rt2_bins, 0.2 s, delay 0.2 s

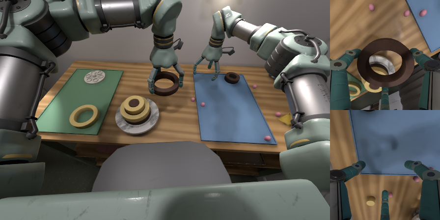R 645 -260 90, 0 0 -100, -82 57 0, 99, tips 0 -58 146, 50 29 146, -50 29 147. L 484 -20 175, 0 0 -100, -25 -97 0, 119, tips 0 69 148, 57 -33 147, -58 -34 147. Base. Camera 102 -5 509, 58 -3 -81, -5 -100 0

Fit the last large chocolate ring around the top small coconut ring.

0 128 128 128 128 128 128 76 128 128 128 128 128 128 128 128 128 128 128 128 128 128 128 70 128 128 128 128 128 128 128 128 128 121 116 149
